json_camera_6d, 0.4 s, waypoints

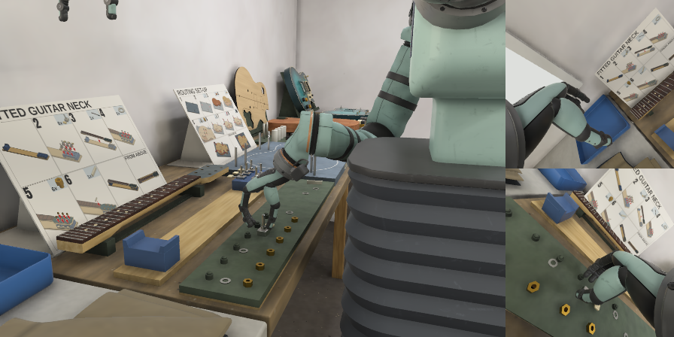R 14 104 816, 0 97 24, -92 -10 39, 24, tips 12 21 105, 18 58 105, 3 58 106. L -234 -219 597, 0 97 24, 94 8 -33, 47, tips 13 2 104, 12 -80 105, 5 -36 62. Base. Camera 329, 0 -97 -24
{"right": {"position": [0.014, 0.104, 0.816], "rotation": [-0.399, 0.218, -0.891, -0.917, -0.098, 0.387], "gripper": 0.024, "thumb": [0.012, 0.021, 0.105], "index": [0.018, 0.058, 0.105], "middle": [0.003, 0.058, 0.106]}, "left": {"position": [-0.234, -0.219, 0.597], "rotation": [0.335, -0.226, 0.915, 0.942, 0.080, -0.325], "gripper": 0.047, "thumb": [0.013, 0.002, 0.104], "index": [0.012, -0.080, 0.105], "middle": [0.005, -0.036, 0.062]}, "base": [0.000, 0.000, 0.000]}

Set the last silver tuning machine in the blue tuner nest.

{"right": {"position": [0.020, 0.100, 0.835], "rotation": [-0.402, 0.218, -0.889, -0.916, -0.098, 0.390], "gripper": 0.032, "thumb": [0.012, 0.017, 0.105], "index": [0.018, 0.062, 0.105], "middle": [0.003, 0.062, 0.106]}, "left": {"position": [-0.234, -0.219, 0.597], "rotation": [0.335, -0.225, 0.915, 0.942, 0.080, -0.325], "gripper": 0.047, "thumb": [0.013, 0.002, 0.104], "index": [0.012, -0.080, 0.105], "middle": [0.005, -0.036, 0.062]}, "base": [0.000, 0.000, 0.000]}
